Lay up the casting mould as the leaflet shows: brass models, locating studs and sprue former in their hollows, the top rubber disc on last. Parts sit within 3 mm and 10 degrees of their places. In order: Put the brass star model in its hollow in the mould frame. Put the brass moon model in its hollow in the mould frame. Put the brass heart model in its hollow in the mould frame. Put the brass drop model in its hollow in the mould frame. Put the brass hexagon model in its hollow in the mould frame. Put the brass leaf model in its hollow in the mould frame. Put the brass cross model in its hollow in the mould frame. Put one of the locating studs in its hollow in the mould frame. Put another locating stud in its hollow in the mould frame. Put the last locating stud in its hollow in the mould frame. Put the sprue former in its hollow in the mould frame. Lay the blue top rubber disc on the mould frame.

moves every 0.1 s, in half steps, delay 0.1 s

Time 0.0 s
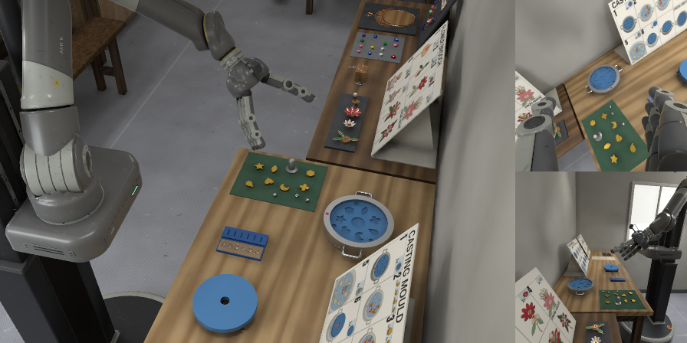C543 R512713521564566460428533439152t500408676i530590678m500590678r470590678e394612512

hold
Ri500503499r500503499
Ri500513494r500513494
Ri500520490r500520490
Ri500528482r500528482
Ri500522485r500522485
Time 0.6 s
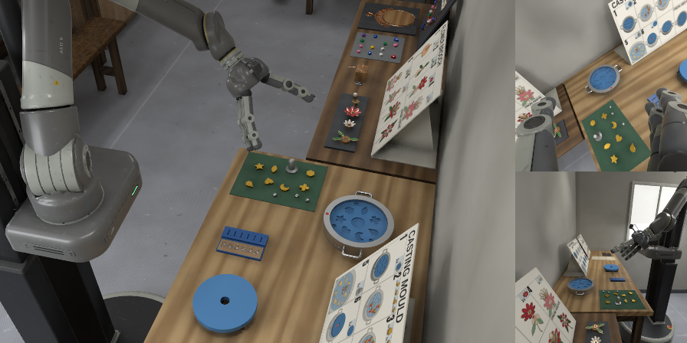C543 R512713521564566460428533439152t500408676i530605672m500590678r470605672e394612512

Ri500515489r500515489
Ri500508494r500508494
hold
Rt500501500m500499500
R503502500499496501500t500509500m500491500
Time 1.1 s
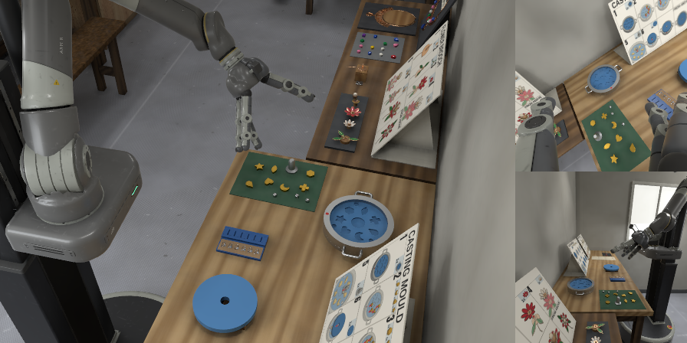C543 R512713521564566460428533439152t500407676i530624657m500590678r470624657e394612512

R506508503497490503500t500512500m500488500e511494492
R510516507497482506500t500511500m500489500e520488483
R514524509494472508500t500509499m500490499e527486476
R514532512491464511500t500508499m500489499e533484474
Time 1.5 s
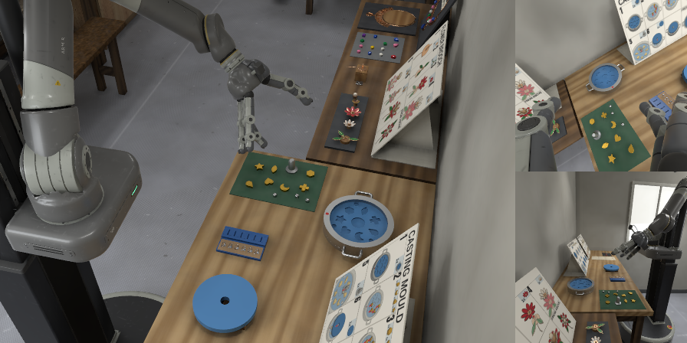C543 R513715522565566463432530433137t500418676i530623658m500578679r470623658e397611510

R514538517491456514500t500507500m500489500e526488481
R511544517491450514500t500507500m500488500
R503546517490448515500t500507500m500488500
R495548515490448515500t500508500m500490500
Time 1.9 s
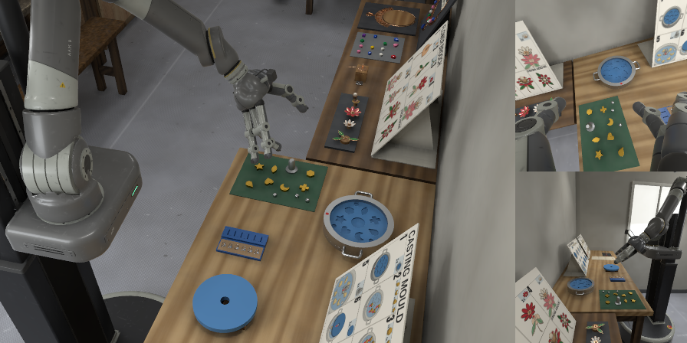C543 R516723525568571479455518413116t500426676i530623658m500566678r470623658e403609507

R490550513490448515500t500508500m500495500
R481552510490450515500t500508500m500497500
R476550507490450515500t500509500
R473546504491454514500t500498500m500497500r500501499
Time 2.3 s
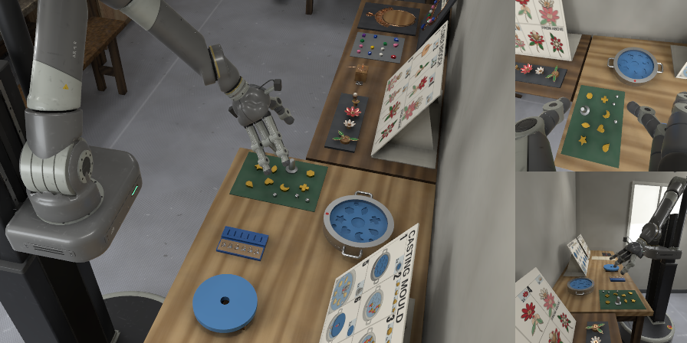C543 R514734529564577498490506401099t500434676i530623658m500557678r470623658e408608505

R475538500493462513500t500499500i500499501m500494500r500499501
R477530500496470510500t500503499i500501498m500500501r500501498
R483520497497480508500t500506499m500501500
R489512497499488504500t500503500i500502498m500501500
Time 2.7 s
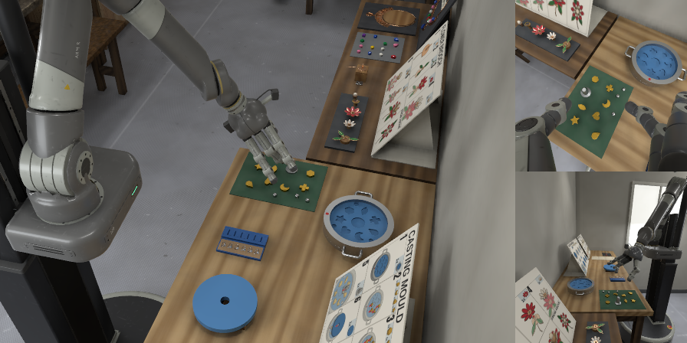C543 R509743529555583511519500402093t500436676i530622659m500553678r470622659e410609506

Rt500503500i500505496m500501499r500505496
Ri500505496m500501500r500505496
hold
Rr500503497
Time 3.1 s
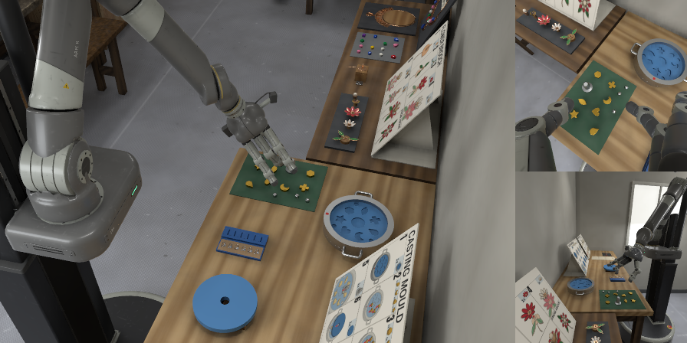C543 R507745529553584513524500403090t500441676i530624658m500555678r470622660e409610507

Rt500501500
R499502501499502501500t500504500m500495500
R499504501499506504500t500511498m500488496
R500502503500508503500m500488495
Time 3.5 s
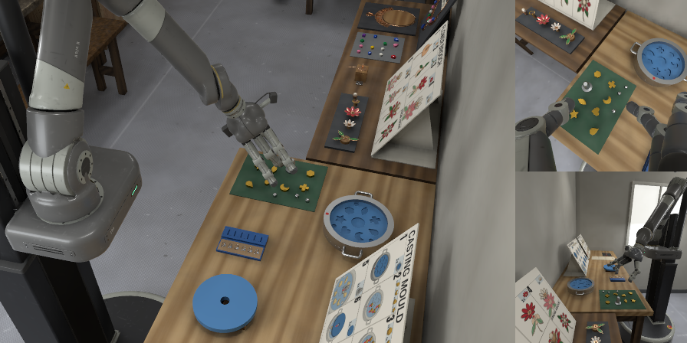C543 R507745529553584513524500403089t500442676i530623658m500555678r470624657e411609506

R500498506500510503500t500512493m500488489
R494502511497516506500t500512488m500487485
R497506511498524510500t500513484m500489487
R494510514498530513500t500511488m500490493
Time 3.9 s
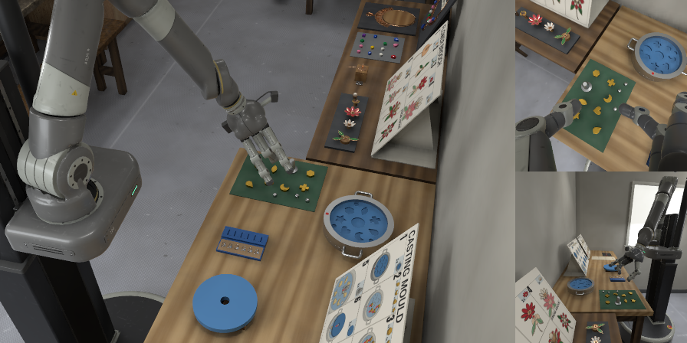C543 R507745531551586507515499401058t500456670i530623658m500538667r470625657e421606496

R490514521497540517500t500507493m500491498e548516495
R488518528500552523500t500504497m500494499e567528497
R490522530502562526500t500503500m500495500e581538497
R488526531505568528500t500504501m500497500e589546495
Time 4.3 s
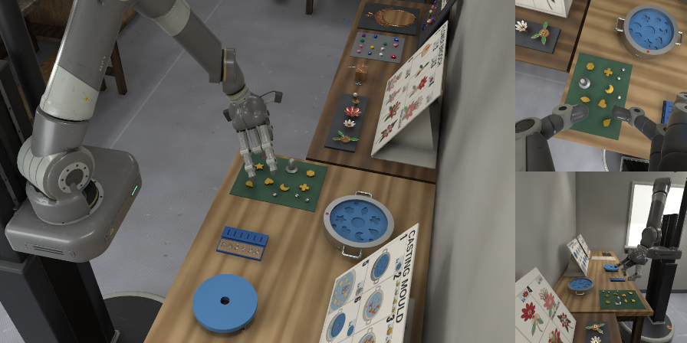C543 R504748535540591492484498401035t500468657i530623658m500526660r470625657e432610494

R488532531508570528500t500506501e595554489
R491536531512572527500t500504500i500500499m500498499r500498502e595558478
R490542530515572524500t500501500i500501499m500499500r500500501e594562468
R490550527518570522500m500498499e590564458
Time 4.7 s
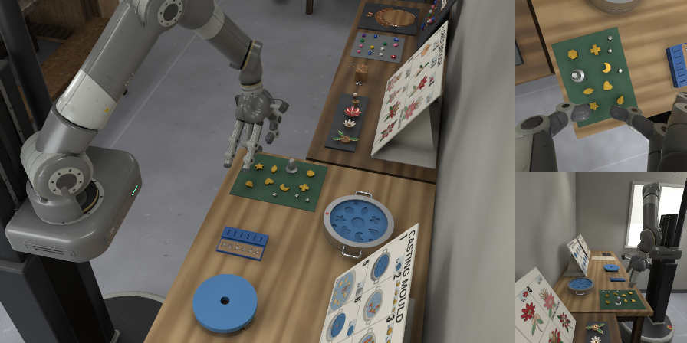C543 R501755542513598483436495423028t500472658i530623659m500523660r470625657e451621492

R490558524519564517500t500500499i500501499m500497499r500496503e580562456
R493564518517550512500t500500501i500503497m500500501r500500499e564558463
R496560510513532507500t500502501i500504496m500501501e550552471
R499548504t500502501r500503497e537542478
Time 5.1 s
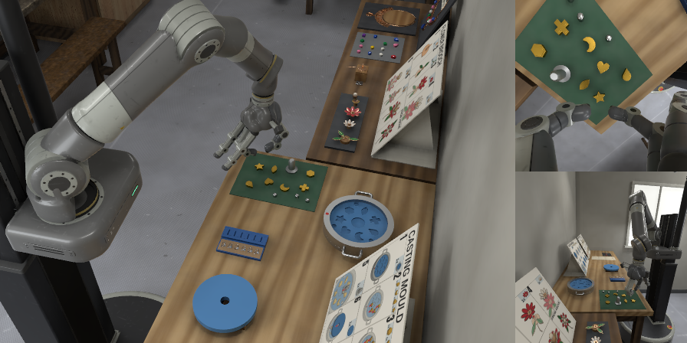C543 R498767547494600494409492459026t500472657i530620661m500521659r470619662e468634484

R500530500503504500500t500502500r500503497e526528486
R499514499i500503497m500501500
R499504499i500503497r500503497
hold
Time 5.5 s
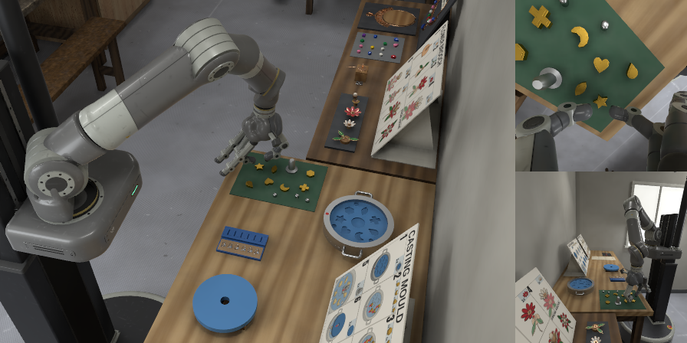C543 R498774548493600497407492465025t500474658i530621660m500523660r470617663e474640481

Ri500503497
R500504500500498500500
R500516500500496500500i500503497r500506495e514522492
R501526499500496500500i500503497e523532486
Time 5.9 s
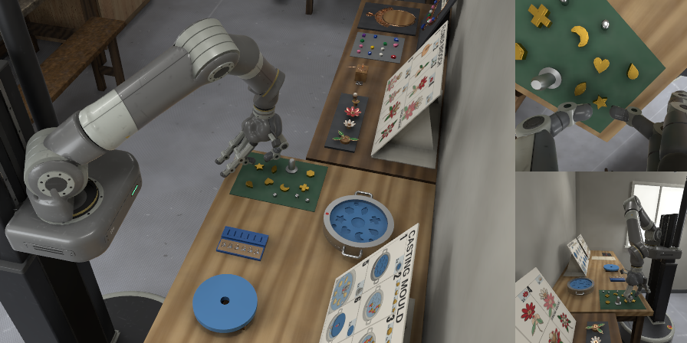C543 R498775548493600497407492464026t500474658i530619662m500523660r470616665e474641481

R501524499i500503497e520528489
R500516500i500503497r500505496e511518495
Ri500503497r500505496
Rr500505496
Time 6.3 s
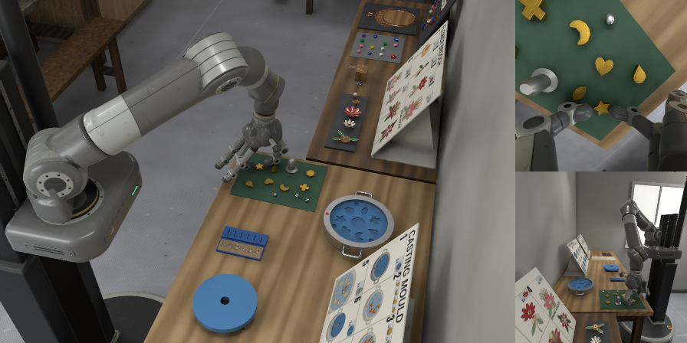C543 R498779548493600497407492463026t500474658i530616664m500523660r470619662e478646479

Ri500505496r500504496
R499500499t500505500i500509492m500495500
hold
Rt500505500m500495500
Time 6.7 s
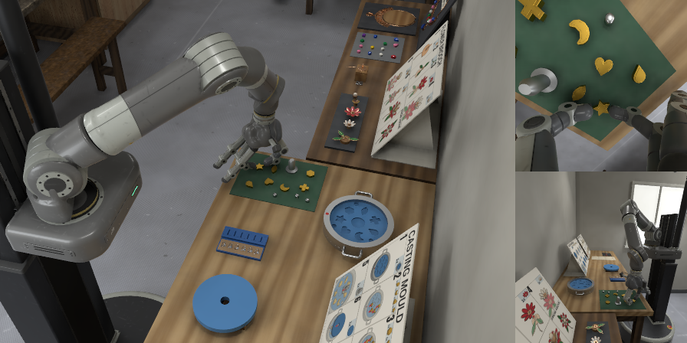C543 R498779548493600497407492463022t500476658i530619662m500521660r470624658e478646479

Rt500498500m500495500
Rt500500499i500504496m500497498r500499501
Ri500501499m500496498r500494505
Rt500503499i500499500r500493506
Ri500499500r500492506
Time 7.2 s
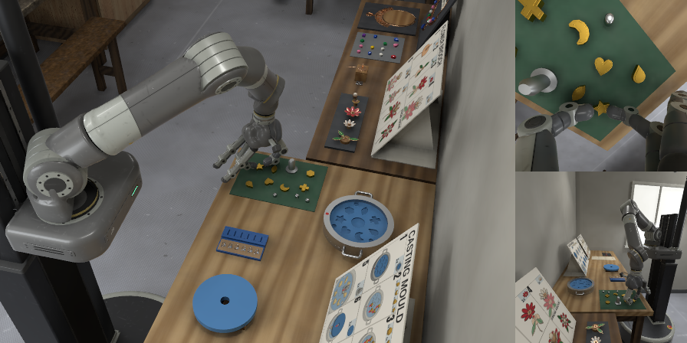C543 R498779548493600497407492463019t500477658i530619662m500519660r470623658e478646479

Rr500493505
Ri500502498m500496498r500493505
Rt500502499
R500494500
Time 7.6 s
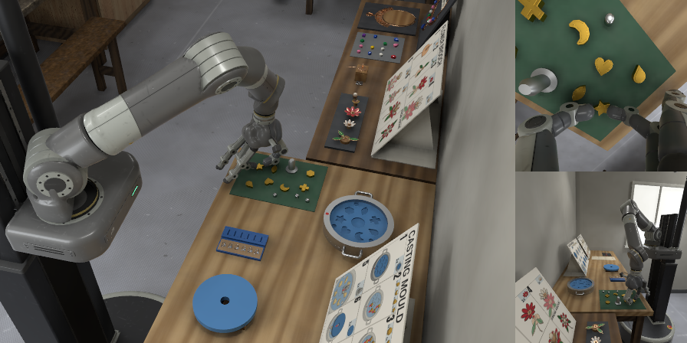C543 R498779548493600497407492463019t500477658i530612667m500519661r470614665e478646479

R500482500e505500485
R506468492500498500500e508498468
R520456478500494500500
R539450463500488500500
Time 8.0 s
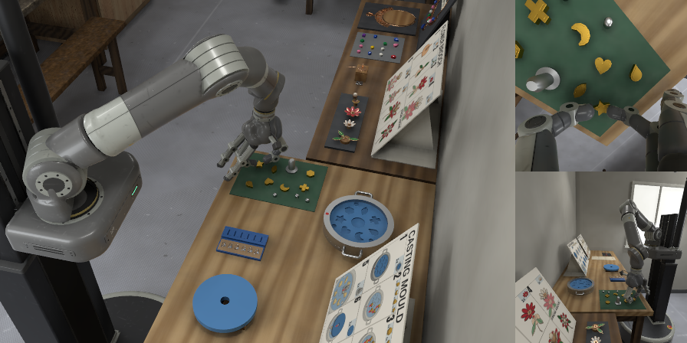C543 R498775547493600497408492462019t500477658i530611668m500519661r470611667e478646475

R559456440500480500500
R574468424500476500500
R581478417500474503500
R581486417499474501500
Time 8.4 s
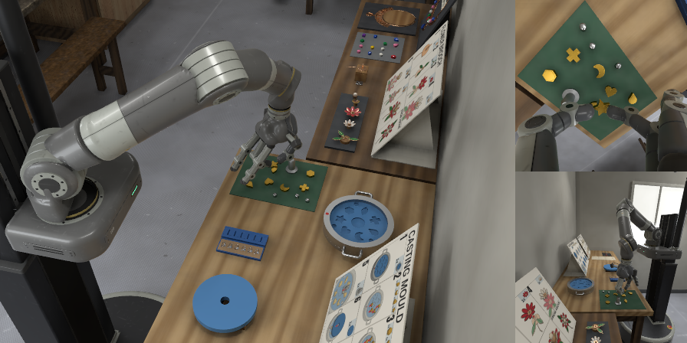C543 R510766535494600496414493450019t500477658i530611668m500519661r470611667e479643463

R581492417500474500500
R581496417500474500500
R582500415500474500500
R582504418499474499500
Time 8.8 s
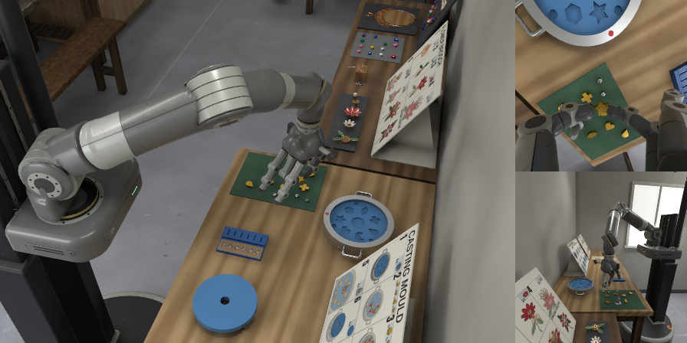C543 R528764516494600495426492433019t500477658i530611668m500519661r470611667e481647450

R581508417499476499500e512540455
R575512422500478500500
R563516436501480499500
R543518458500486497500
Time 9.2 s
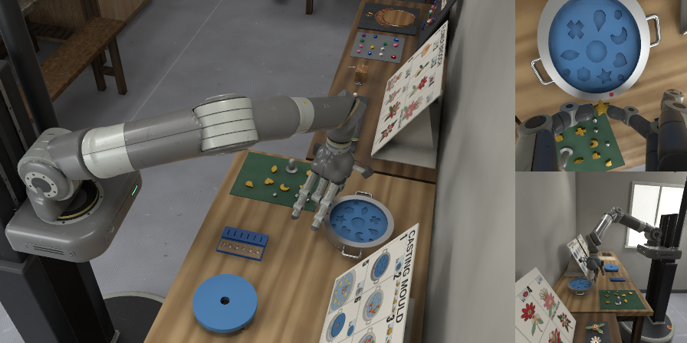C543 R546765498494600494440491420019t500477658i530611668m500519661r470611667e484656441

R520522478499494499500
R507522493499498499500
R503512500
hold
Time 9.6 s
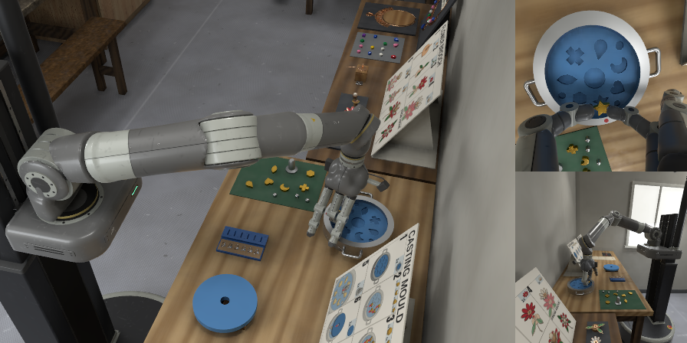C543 R552770492495600493446492416019t500477658i530611668m500519661r470611667e486662439

hold
hold
R499508499
R497514497500498500500
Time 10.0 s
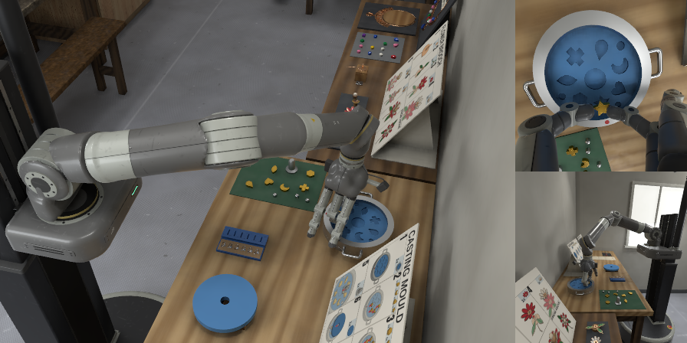C543 R552771492496600493446492416019t500477658i530611668m500519661r470611667e486662439

R499514499
R500512500
R500508500
R500506500
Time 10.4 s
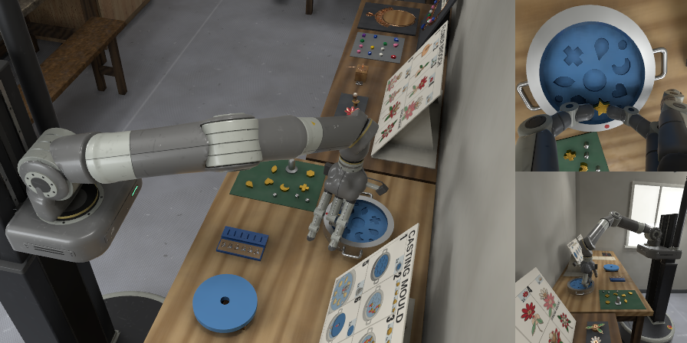C543 R552774492495600493447492416019t500477658i530611668m500519661r470611667e486663439

hold
hold
Rt500501500i500505497m500497499
Ri500502499m500499500
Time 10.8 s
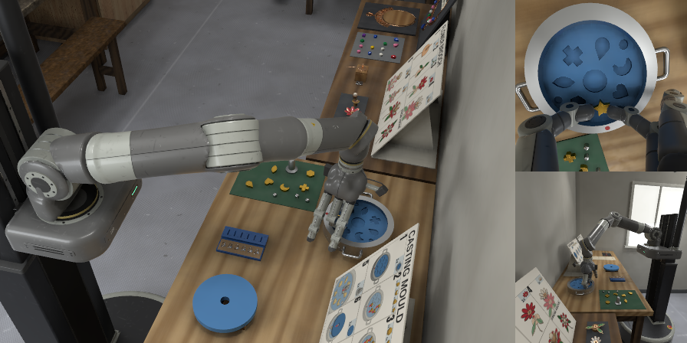C543 R552774492496600493446492416019t500477658i530611668m500519661r470611667e486664439

Rt500499500i500499500m500501500
Rt500497500i500498502m500502500
Ri500497502m500503500
Ri500501500
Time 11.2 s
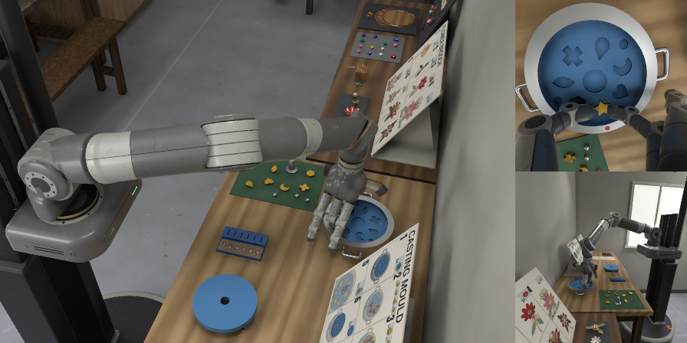C543 R552774492496600493446492416020t500477657i530611668m500520661r470611667e486664439

hold
Rt500498501
Rt500497501i500499501
hold
Ri500499500
hold
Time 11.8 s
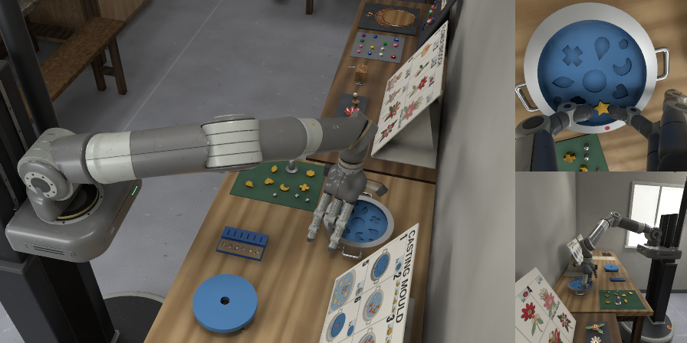C543 R552774492496600493447492416025t500474657i530611668m500522661r470611667e486664439

hold
R497486500
R491470506t500504501i500519485m500496499r500514490
R471466525t500506500
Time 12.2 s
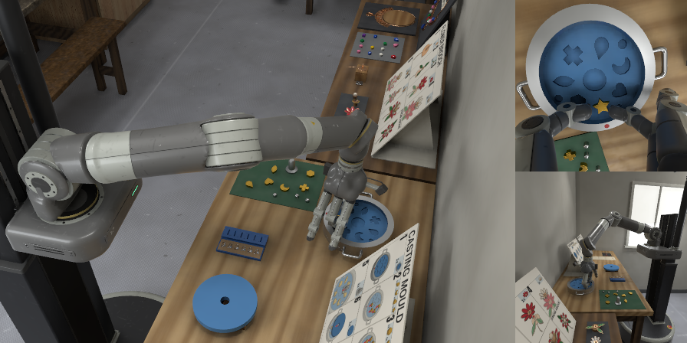C543 R552772492496600493446492416026t500473658i530606672m500522661r470611667e486663439

R447474549
R424482571500498500500t500501499i500508493m500497498r500502498
R405490583t500502500i500505495m500499500r500502498e490464527
R398500587t500499499i500503497m500498499r500501499
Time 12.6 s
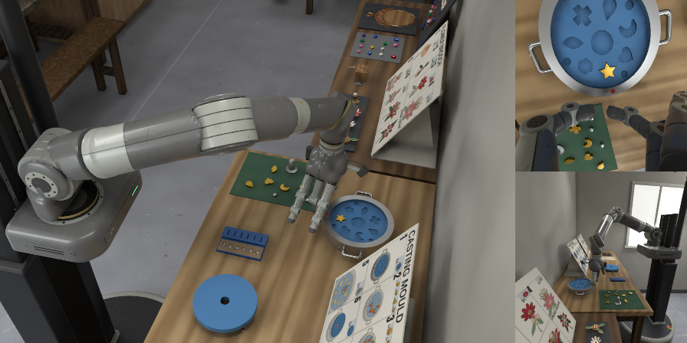C543 R538767504496600493447492416017t500478658i530621660m500518659r470622659e484654441

R402510586t500500499i500500499m500497499r500499500
R419516572t500501500i500504496m500499500r500503497
R438520554501498501500m500501501r500505496
R464524529i500509492r500503497
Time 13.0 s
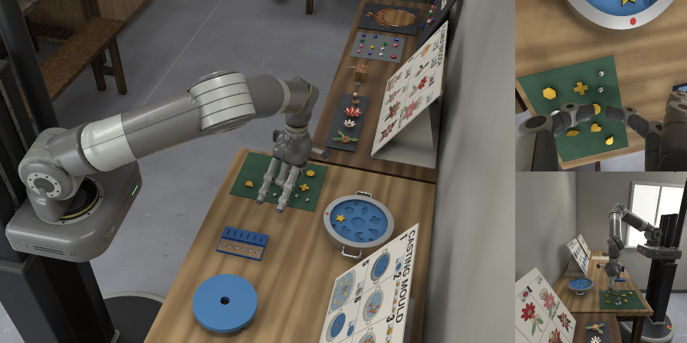C543 R519770521496600493447492415014t500479657i530618663m500516659r470619662e482649450

R484526512r500505496
R496518504i500505496r500502498
Ri500504497
R501500499i500502498
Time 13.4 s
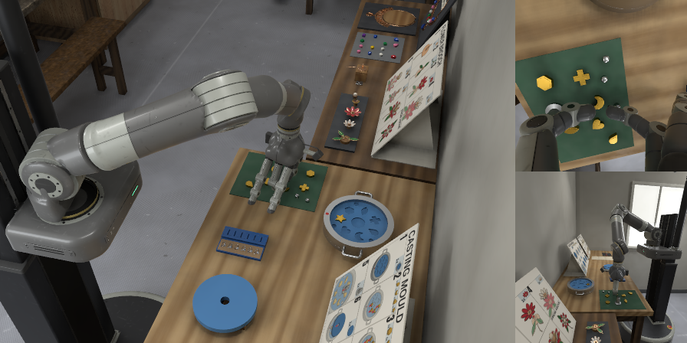C543 R515774524496600494448492415015t500479658i530624658m500518660r470624657e483651454

Ri500501499
hold
hold
R499512499500498500500
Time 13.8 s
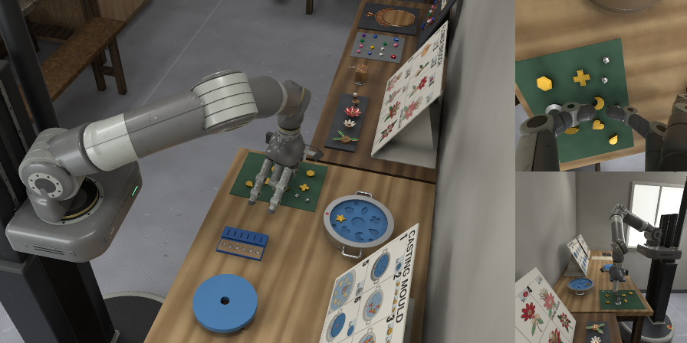C543 R515774524496600494448492415015t500479658i530624658m500518660r470625657e483651454

R500524500500496500500
R500526500
R500518500
R499510499
